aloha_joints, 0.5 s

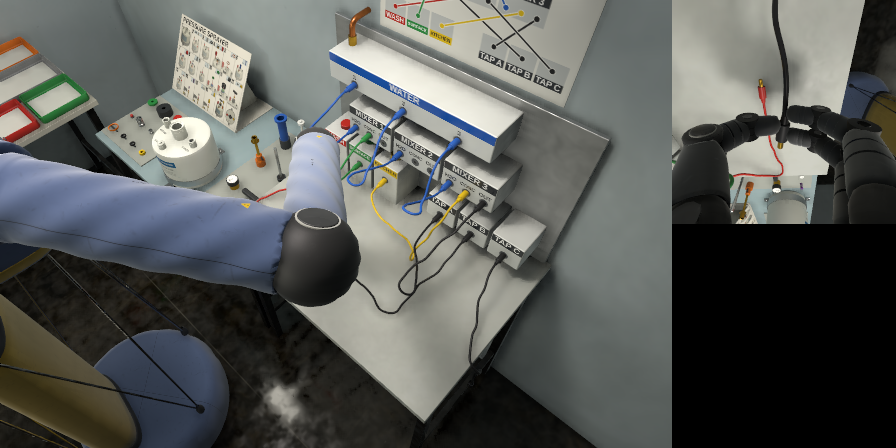R joints 82 55 -112 110 -59 -10 -38, 632 -326 920, 0 11 -99, -100 1 0, 7, tips 0 -16 158, 15 12 160, -15 14 160. Torso joints 925. Base. Camera 254 -969 1961, 35 49 -80, 76 -64 -6
[1.427, 0.966, -1.954, 1.915, -1.032, -0.175, -0.670, 0.04, 0.000, -0.016, 0.158, 0.015, 0.012, 0.160, -0.015, 0.014, 0.160, 0.925, 0.000, 0.000, 0.000]

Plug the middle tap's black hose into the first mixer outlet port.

[1.445, 0.957, -1.906, 1.964, -1.083, -0.194, -0.349, 0.00, 0.000, -0.010, 0.155, 0.015, 0.006, 0.157, -0.015, 0.008, 0.157, 0.926, 0.000, 0.000, 0.000]
